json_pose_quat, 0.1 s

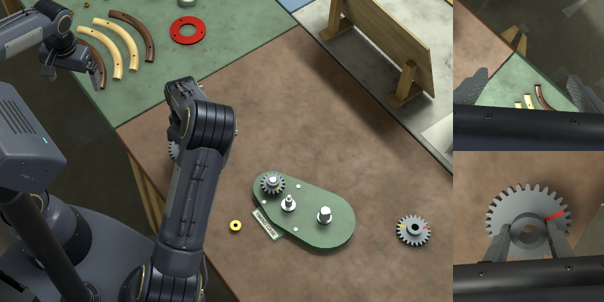R 455 24 81, 0 0 -100, -100 1 0, 47. L 383 301 250, 0 0 -100, -26 97 0, 108. Camera -258 -590 1569, 43 30 -85, 53 -85 -4
{"right": {"position": [0.455, 0.024, 0.081], "rotation": [0.001, 0.703, -0.711, 0.002], "gripper": 0.047}, "left": {"position": [0.383, 0.301, 0.250], "rotation": [0.003, 0.132, -0.991, 0.001], "gripper": 0.108}}

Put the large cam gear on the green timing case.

{"right": {"position": [0.455, 0.012, 0.103], "rotation": [0.001, 0.665, -0.747, 0.002], "gripper": 0.037}}
